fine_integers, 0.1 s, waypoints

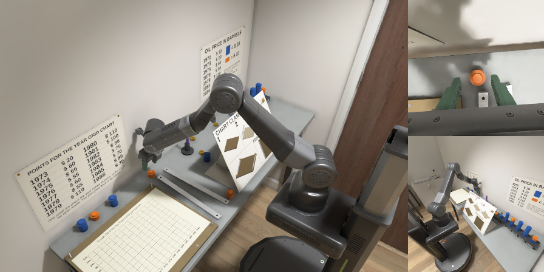R 696 232 62, 26 0 -97, 1 -100 0, 50. Base. Camera -81 882 1011, 46 -63 -62, -80 -60 1
69634,23231,6151,-31127,-144,-4067,4977,0,0,0

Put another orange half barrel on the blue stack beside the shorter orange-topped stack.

69583,22910,6160,-31185,56,-4133,4977,13,15,4
